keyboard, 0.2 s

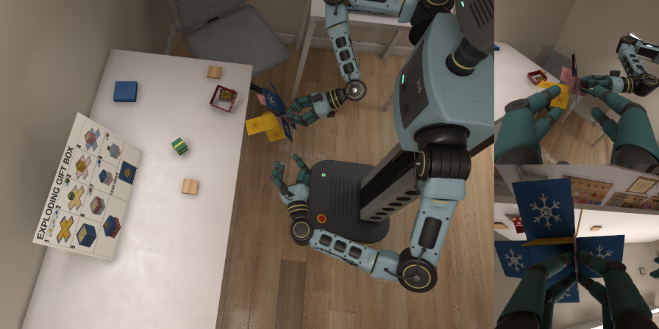R 177 1095 611, -85 51 -14, 12 -8 -99, 0, tips 18 -6 130, 19 4 130, -19 6 129, -19 -4 130. L 154 1061 424, -12 7 99, 85 -51 14, 44, tips 18 30 131, 19 -30 131, -19 -30 131, -19 30 131. Base. Camera 2118, 2 93 37, 100 -2 0

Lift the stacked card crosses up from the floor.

B 4 -1 0.0
